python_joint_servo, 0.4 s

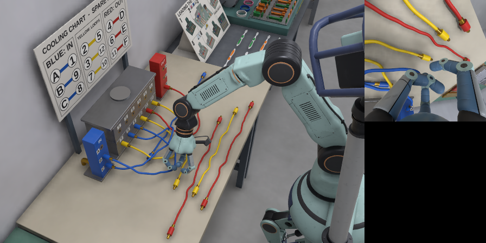R joints -10 22 105 26 45 -104, 445 172 923, -3 34 -94, -8 94 34, 26, tips 0 28 103, 16 9 133, -15 9 133. Torso joints 240. Base. Camera 89 896 2014, 30 -63 -72, -91 -42 -1
arm.servo_j([-0.181, 0.388, 1.829, 0.459, 0.789, -1.808])
arm.gripper.move(0.026)
arm.move_thumb(0.000, 0.028, 0.103)
arm.move_index(0.016, 0.009, 0.133)
arm.move_middle(-0.015, 0.009, 0.133)
torso.move(0.240)
base.move(0.000, 0.000, 0.000)

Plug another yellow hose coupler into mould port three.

arm.servo_j([-0.183, 0.464, 1.899, 0.564, 0.585, -1.946])
arm.move_thumb(0.000, 0.028, 0.102)
arm.move_index(0.016, 0.009, 0.132)
arm.move_middle(-0.016, 0.009, 0.132)
